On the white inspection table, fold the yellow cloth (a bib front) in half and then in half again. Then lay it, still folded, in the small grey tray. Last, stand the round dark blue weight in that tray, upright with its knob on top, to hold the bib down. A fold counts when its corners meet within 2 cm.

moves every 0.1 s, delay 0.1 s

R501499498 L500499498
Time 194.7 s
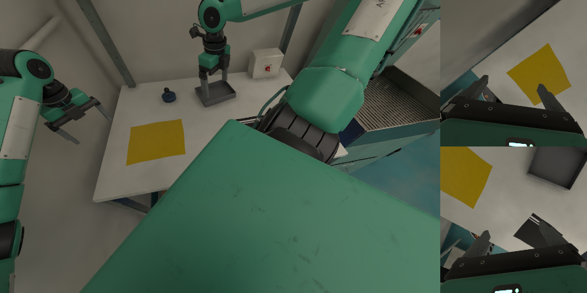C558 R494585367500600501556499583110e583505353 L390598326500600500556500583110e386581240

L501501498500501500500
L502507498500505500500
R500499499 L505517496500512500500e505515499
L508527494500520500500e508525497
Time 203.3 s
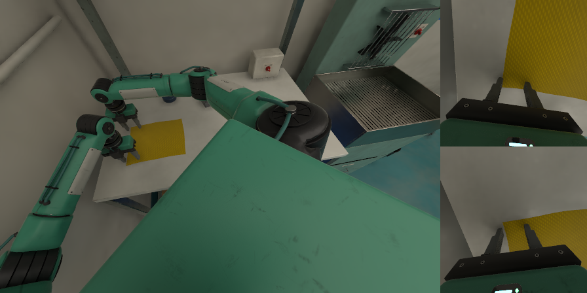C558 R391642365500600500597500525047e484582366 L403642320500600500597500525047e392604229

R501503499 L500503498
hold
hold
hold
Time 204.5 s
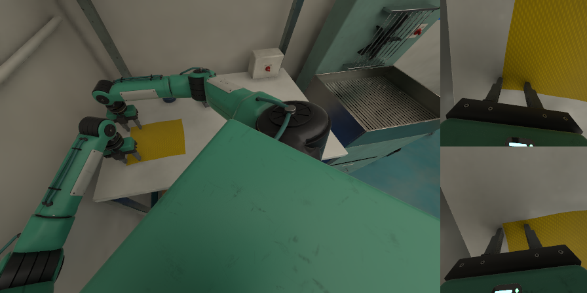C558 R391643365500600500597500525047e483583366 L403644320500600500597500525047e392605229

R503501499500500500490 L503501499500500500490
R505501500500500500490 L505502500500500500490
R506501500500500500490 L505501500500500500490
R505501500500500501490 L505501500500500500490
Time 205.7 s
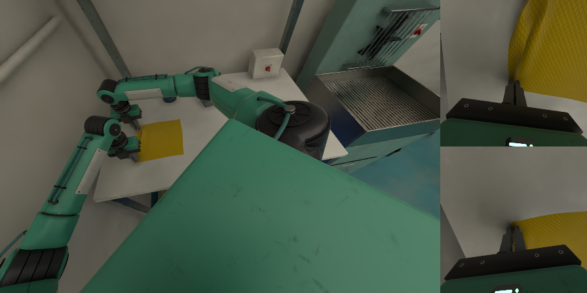C558 R395643366500600500597500526006e487583368 L406644321500600500597500525002e393606230

R502497500 L502497499
R503491500500501499500 L503491499
R504480501500501500495 L505480500e496489506
R507471501500500500500 L508472500e490478508
R515466502 L515466502e487468511
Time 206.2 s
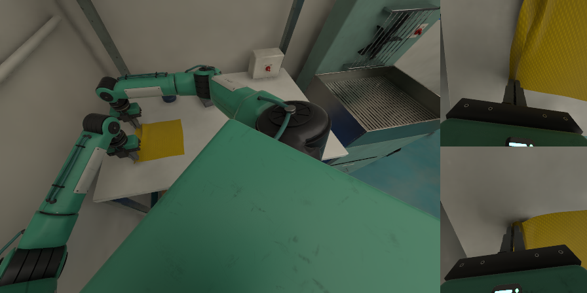C558 R396639366500600500597500525002e489582369 L408640321500600500597500525002e393604230

R523466504 L523466504e489464515
R532470507 L532469507e493462519
R537476508 L537476508e500468521
R540485508 L540485508e508479521
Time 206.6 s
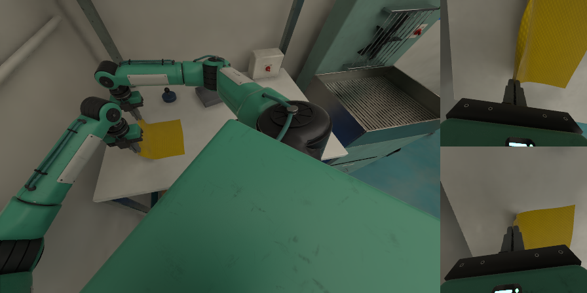C558 R405626368500600500597500525002e497576374 L417627323500600500597500525002e388590236

R538492507 L538493507e510483520
R524497504 L524497504e506489512
Le502495505
hold
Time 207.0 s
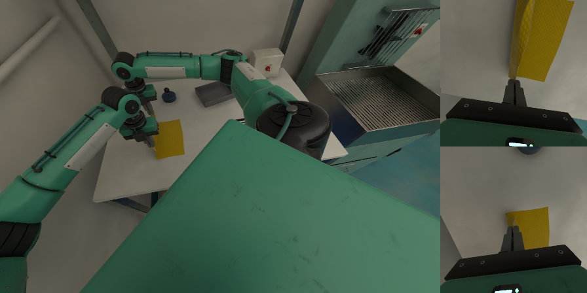C558 R419622371500600500597500525002e510574378 L431623326500600500597501525002e390582243

hold
R501499499
hold
R502499500 L502499499
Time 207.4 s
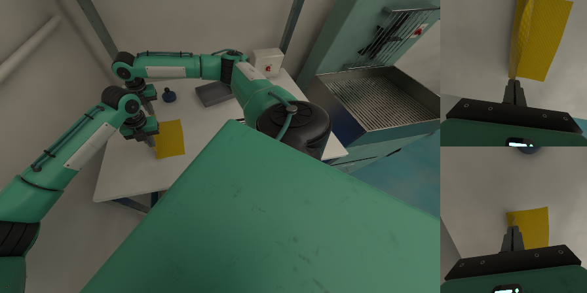C558 R419622371501600500597499525002e511574378 L431623326500600500597500525002e390581244

L502500499
R501499499
hold
hold
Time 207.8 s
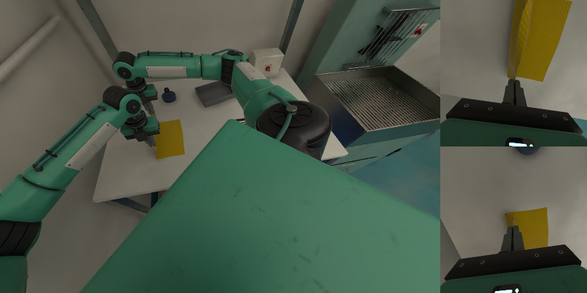C558 R420622372500600500597500525002e511574378 L431623327500600500597500525002e391582244

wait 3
R514504499500502500500 L510504500500502500500
R527511500500504501500 L521510501500503500500
R534520503 L529519504500503501500
R532527504499501500500 L530527505
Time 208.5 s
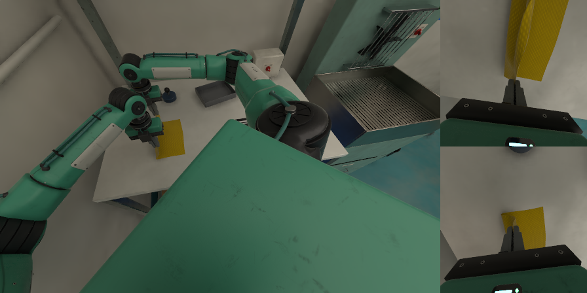C558 R425624372500600500597500522002e518575379 L436625327500600499597500523002e393583245

R525533504 L524533504501500500500
R517532502500500500512 L516532502501500500512
R509520500 L509520500
R504507499500500500516 L504507499500500500510
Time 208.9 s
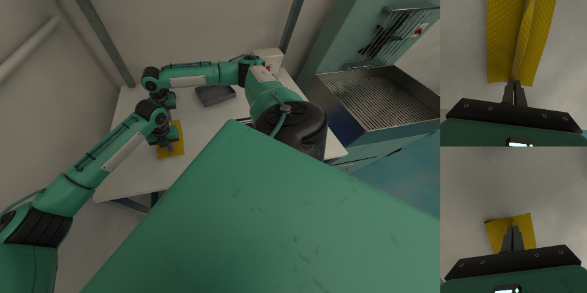C558 R435638374500600499598500522008e528579379 L445638329499600500598501522014e399590248

R502499499 L502500499
R502498499500500500526 L502498499501500499526
R503496500 L503496500
R503493499 L503493499500500500500
